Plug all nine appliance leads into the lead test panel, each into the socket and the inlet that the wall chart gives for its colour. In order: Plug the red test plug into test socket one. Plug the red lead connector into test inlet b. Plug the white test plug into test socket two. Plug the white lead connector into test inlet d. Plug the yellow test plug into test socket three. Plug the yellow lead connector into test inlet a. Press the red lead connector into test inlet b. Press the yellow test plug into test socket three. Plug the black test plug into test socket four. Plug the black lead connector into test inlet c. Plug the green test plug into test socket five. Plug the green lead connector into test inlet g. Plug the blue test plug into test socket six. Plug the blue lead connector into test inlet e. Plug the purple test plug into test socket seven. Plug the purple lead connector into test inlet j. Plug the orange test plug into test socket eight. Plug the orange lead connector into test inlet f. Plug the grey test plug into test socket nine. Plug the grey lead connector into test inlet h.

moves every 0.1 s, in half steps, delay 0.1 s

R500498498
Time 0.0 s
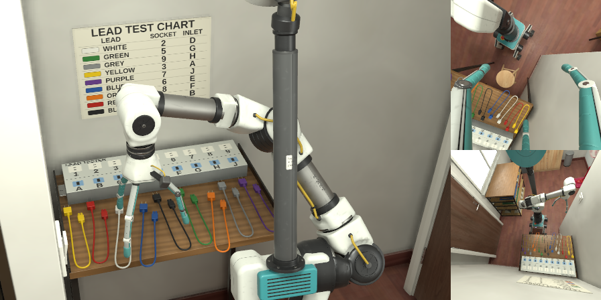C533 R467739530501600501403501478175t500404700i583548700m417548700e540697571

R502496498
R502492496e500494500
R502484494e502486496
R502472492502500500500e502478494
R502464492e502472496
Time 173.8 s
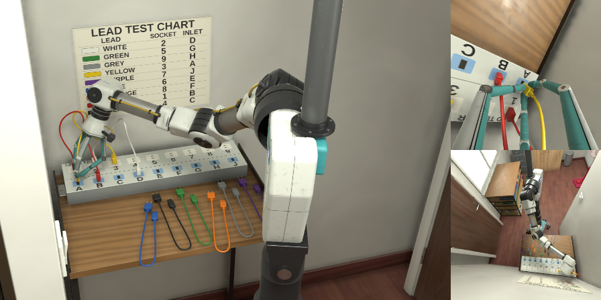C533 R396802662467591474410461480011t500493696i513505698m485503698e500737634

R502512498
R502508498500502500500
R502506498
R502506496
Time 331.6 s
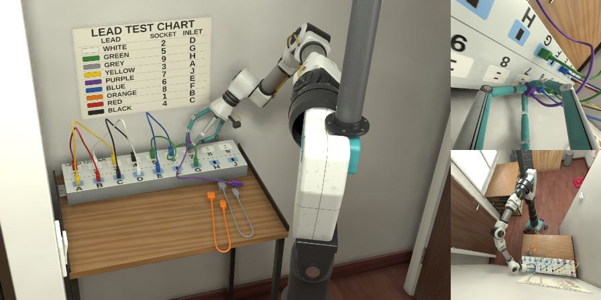C533 R483804714440578484426438474013t500496695i516507698m484506698e570686671

R504492500
R506494500m525492490
R508496498i474491490
R506498496i473492490m525493491
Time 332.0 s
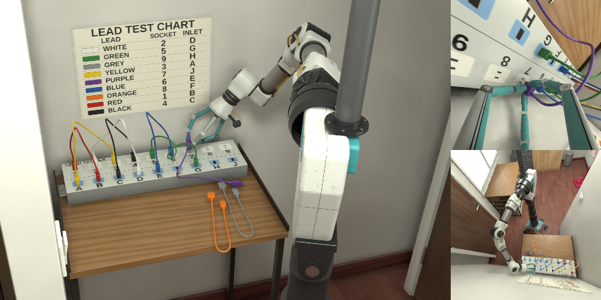C533 R483803714440578484426438474013t500495695i516506698m484506698e570685671

R504498494
Rt500505498
Rm526493490
Ri473493490
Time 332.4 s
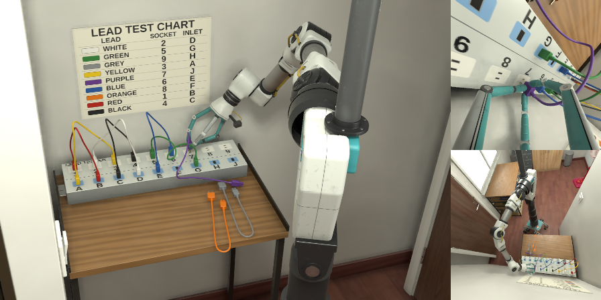C533 R484803714440578484426438473013t500495695i516506699m484506698e571685671

hold
Ri472493490
Rt500504499
hold
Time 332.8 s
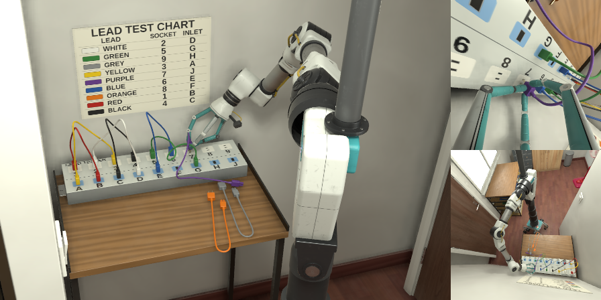C533 R484804714440578484426438473013t500496695i516506699m484506698e571685671

R502494496
hold
Rm527493490
R504496496i471493489
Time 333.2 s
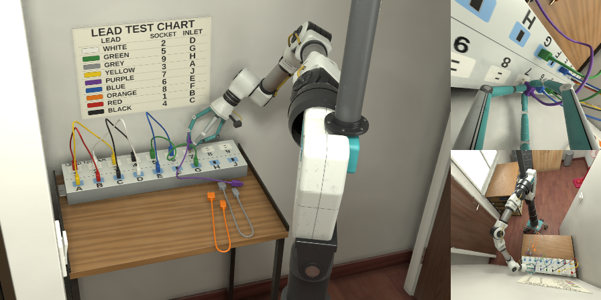C533 R484803714440578484426438473013t500495695i516506699m484506698e571685671

Rt500504499
Ri471494489m527494490
R502496496
hold
Rt500503499
hold
R500498496
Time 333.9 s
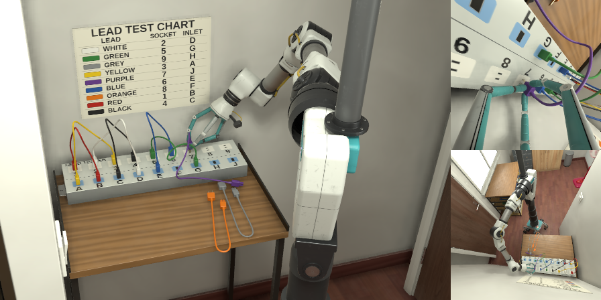C533 R484803714440578484426438473013t500495695i516506699m484506698e571685671

hold
R500500496
R502502496
R502504496t500502499i471494489
R502506496
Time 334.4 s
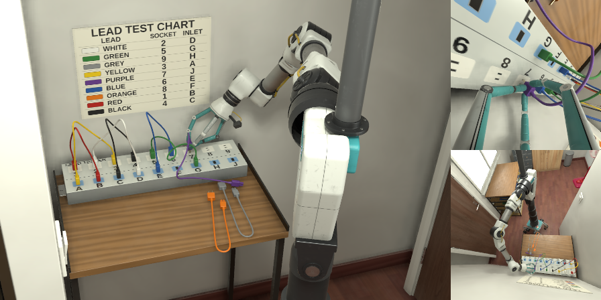C533 R484804714440578484426438473013t500495695i516506699m484506698e571685671

R502504498m527495490
Rt500502500i471495489
hold
hold
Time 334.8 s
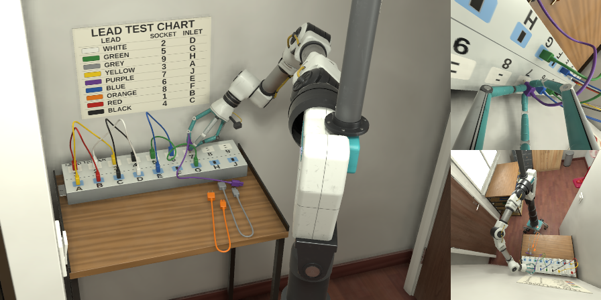C533 R484804714440578484426438474013t500495695i516507699m484506698e570686671

hold
hold
R502502496t500505498i465491485m533491486
R500506494502500498500t500508496i461488482m538489483
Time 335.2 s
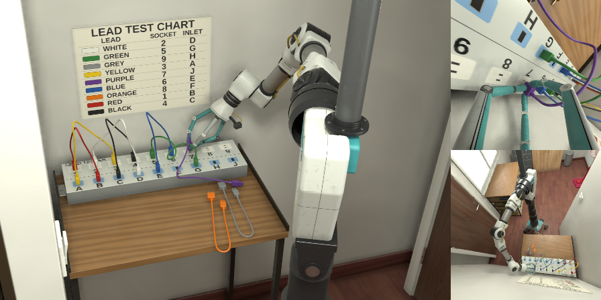C533 R484805714440578484426438474013t500495696i516507699m484506698e570686671

R498506494504500488500t500509497i460488482
R496504492507500478500t500507497m539488482
R496504494m537489484
R500506494i461489482
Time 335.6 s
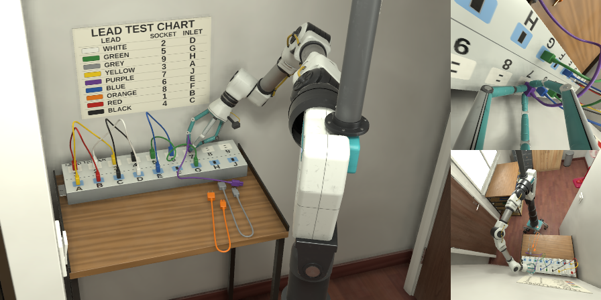C533 R484806714445583486422444472012t500497695i516507698m484506698e570686671

R504512496502500494500t500506498m537490484
R504516496
R504520496
R502522494m538490484
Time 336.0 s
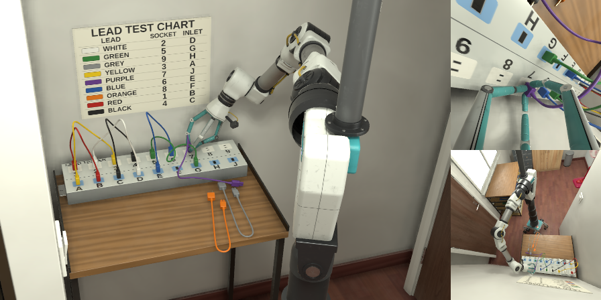C533 R484806714448584488420446472012t500497694i515508698m484507698e569686671

R502526494t500504499
R500524494m538489483
R500520494
R500518492t500511495i467481485m533482485
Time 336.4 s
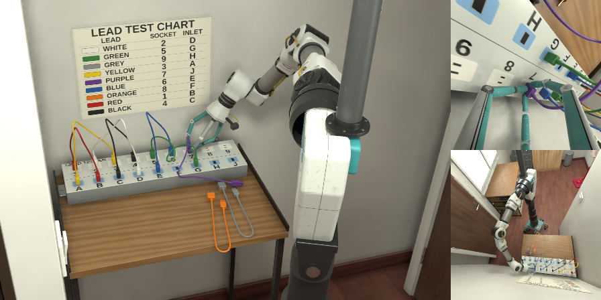C533 R484808714447584488421446472012t500498694i515509698m484508698e568687671

R500510494
R498500494
R498494494
R498490494m534484485
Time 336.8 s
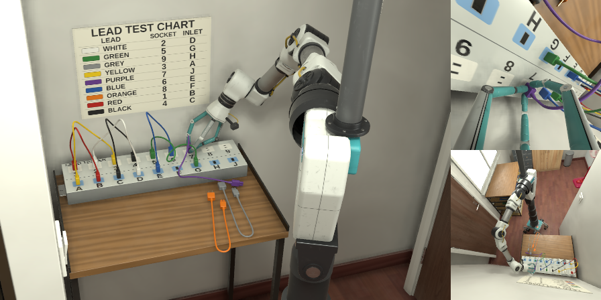C533 R484808714448584488420447472011t500498694i515507698m484506698e568687671

Ri467484485m533486485
R500492496500500500500t500513494m533487486
R502496496
R502498496
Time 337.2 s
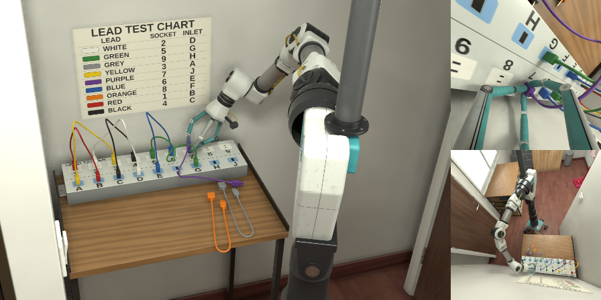C533 R483807714448585487420447471012t500497694i515506698m484504698e569686671

hold
hold
R502498496
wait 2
Rt500507497i483493494m517494494
Rt500499500i500500501m500500501
Ri501500500m499500500
Rt500499500i501500500m499500500
Rt500498500i501501499m499501499
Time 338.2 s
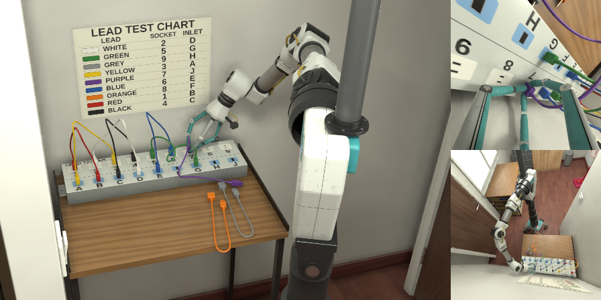C533 R484807714448585488420447472016t500495694i517507699m481505699e569686671

Rt500497500i502501499m499501499
Rt500488502i504504500m497505500
Rt500486504i503504501m497506501
Rt500489504i501503501m498505501
Rt500490504m501502501
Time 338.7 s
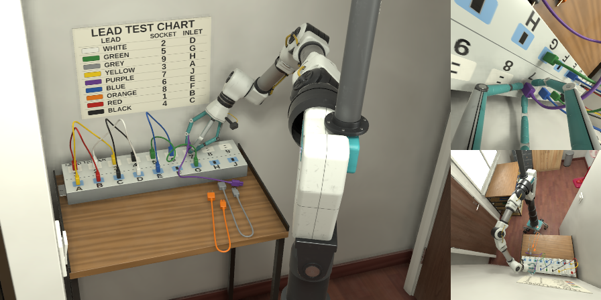C533 R483807714448585487420447472028t500486696i521510698m478510699e569686671

R504498498t500489503
R506498498t500488503
R510492498t500487504i500501501
R512482496t500486504
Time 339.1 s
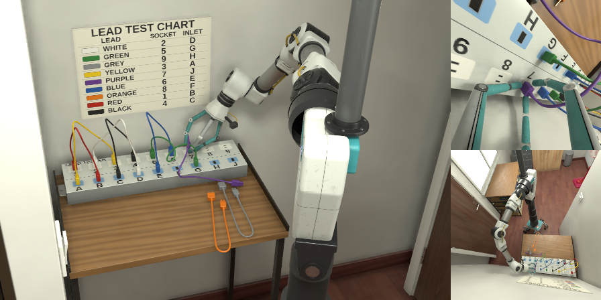C533 R483807713448584487420447472030t500483698i521511699m479512700e569686671

R518468498t500486503
R524454501t500488502
R540442501506504500500
R560432495514510500500t500505499e574434492
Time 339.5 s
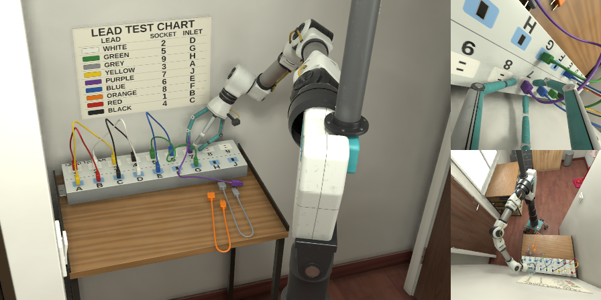C533 R486803714448585488420447472040t500468701i521512700m479512700e572682671

R577438476528518497500t500508498
R583450454540526495500t500507499
R580466430548530489500t500503499
R574474416552530483500e539418477
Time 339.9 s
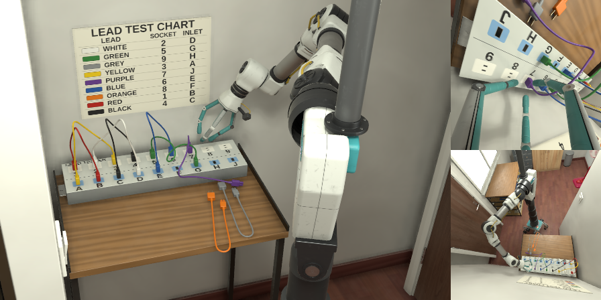C533 R496794713449586503417452472036t500475700i521512700m479512700e587669669

R566480406545524475500t500501500e500422486
R562490401533514463500e464434497
R560502399523506451500e438452505
R556518399517504442500
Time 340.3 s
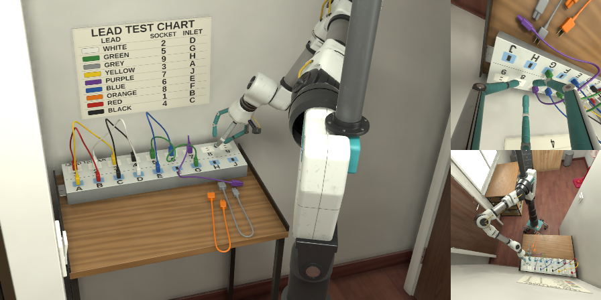C533 R509790701461586532409469474035t500476700i521512700m479512700e591654665

R546532401515504436500
R534540413514506434500
R522546429512510432500
R513550446506514432500
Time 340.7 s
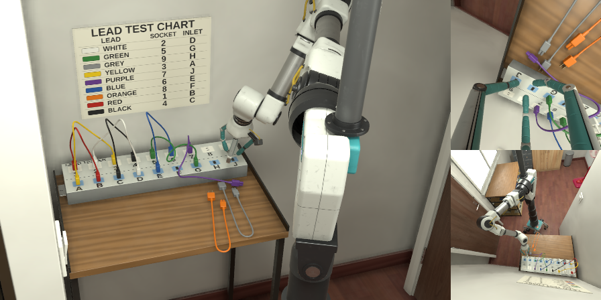C533 R519795686492590542403503474035t500476700i521512700m479512700e578655668

R503554458502520434500
R497558470499522440500
R491556476497522448500
R490546484497518458500
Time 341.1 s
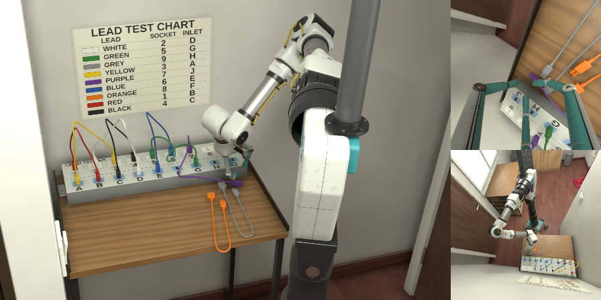C533 R523803679528585543409539483035t500476700i521512700m479512700e570683671

R492534488497512470500
R496518492500506482500
hold
hold
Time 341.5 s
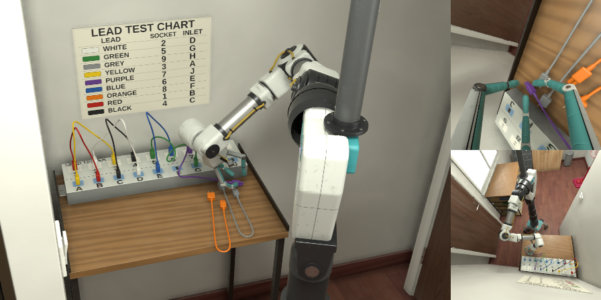C533 R523809677549578539418556489035t500476700i521512700m479512700e563702668

hold
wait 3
R500498500
hold
hold
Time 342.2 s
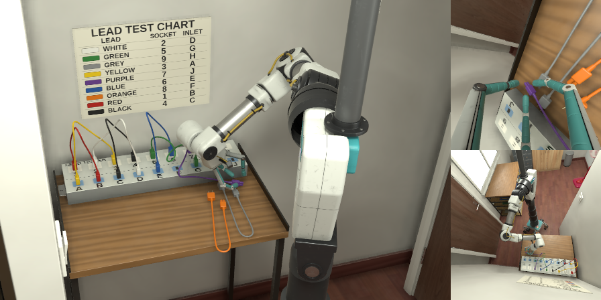C533 R523810676550578539419557490035t500476700i521512700m479512700e562703668

hold
R500502506500496498500t500503500i498499500m502499500
R496506516498494494500t500504499i496497499m504498499
R495518524498490492500t500512496i485491495m515492495
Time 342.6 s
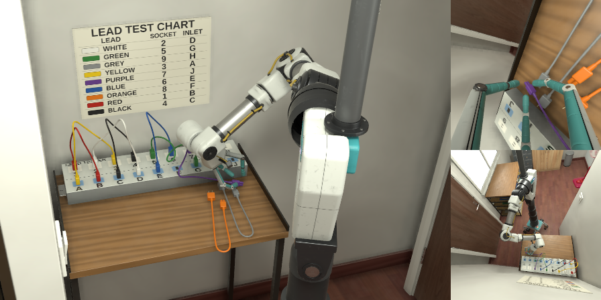C533 R523810677550577539419557489032t500478700i520511700m480511700e562704668

R495526524498490494500t500502499i497498499m503499499
R496530516t500509498i489494497m511494497
R500528510500496498500t500495503i507504503m494503503
R502524504t500495502
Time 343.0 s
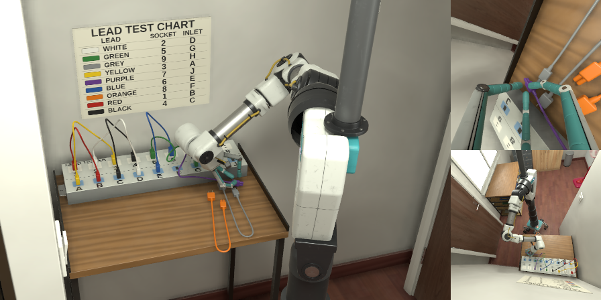C533 R522814681550576540422560485009t500487697i509505697m491505697e561707667

R502518502m492505503
R502510500m496504501
hold
Ri502503501
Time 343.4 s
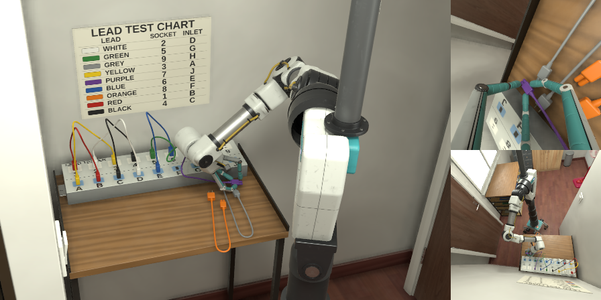C533 R522817682551576541422561484025t500480700i516507699m483510700e560710666

Ri503504501
Ri503505501
hold
Ri504506501
Rt500505500i497500501m500500499
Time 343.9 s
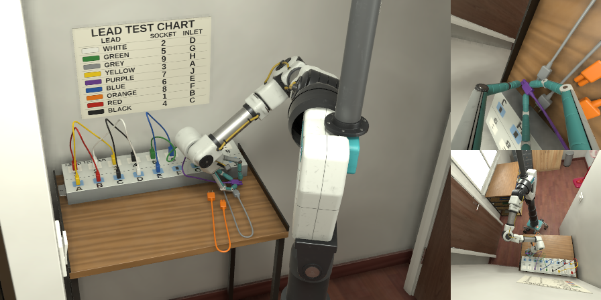C533 R522817682550576541422560484025t500480700i515507699m483510700e560710666

Rm501500500
Rt500505500i501502501
Rt500502499i497500499m503498499
Rt500507497i490496496m511494496
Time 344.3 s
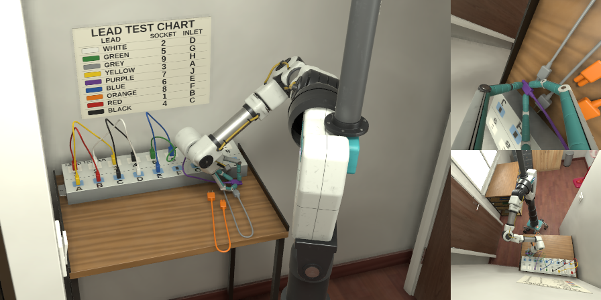C533 R522818682550576541422560484020t500486700i514506700m483510700e560710666

Rt500513494i481491492m519489492
Rt500515494i476489490m524487490
hold
Rt500507498m524489491
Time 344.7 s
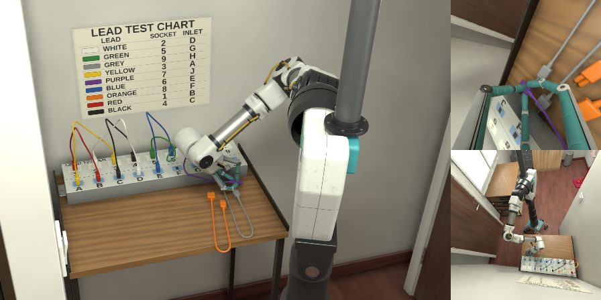C533 R522818682551576541422561484010t500495695i512502698m485506698e560710666

hold
hold
Ri477494491
R502494498t500508497i476495491
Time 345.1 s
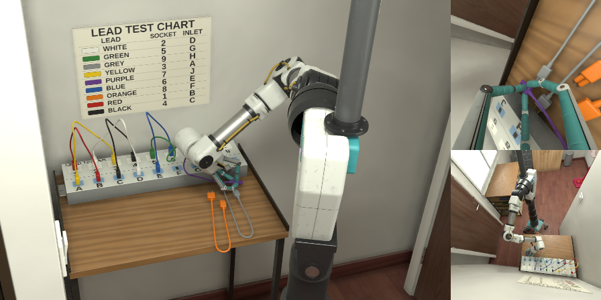C533 R522818682551576541422560484010t500495696i512501698m485506698e560710666

R506490498
R510482498
R514474498
R514472498i476495491
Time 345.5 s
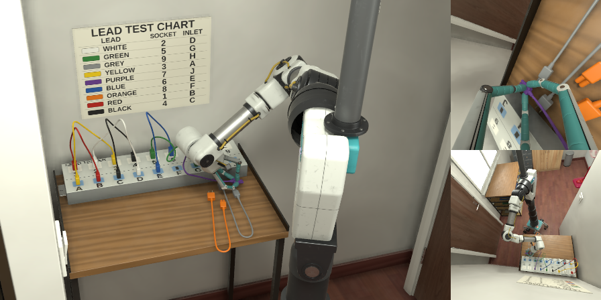C533 R522816682550576541422560484010t500495695i512501698m485506698e560709666

R512476498
Rt500507497
R506492498
Ri475496491
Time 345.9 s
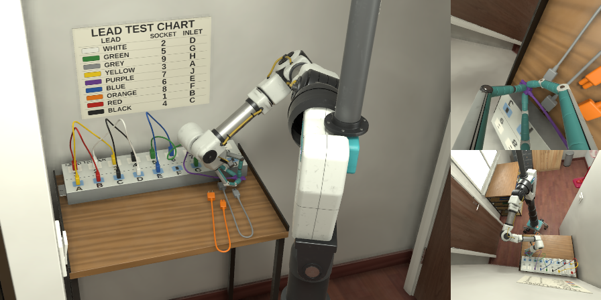C533 R524813682550576541422560484009t500495695i512501698m485506698e562706667

hold
Rm524489490
Rt500506498
R502494498500500502500
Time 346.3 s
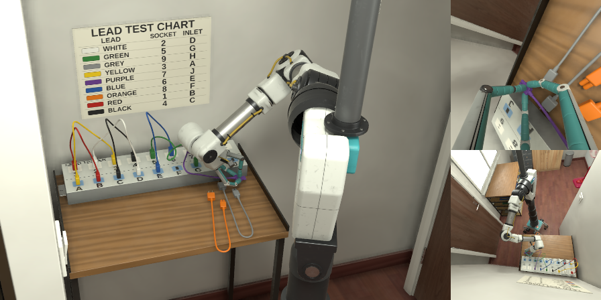C533 R524813682551576541422560484009t500495695i512502698m485506698e562705667

R510478502496500510500m524490490
R518458504490500520500i475496490
R526438507485498534500
R526428507479498544500
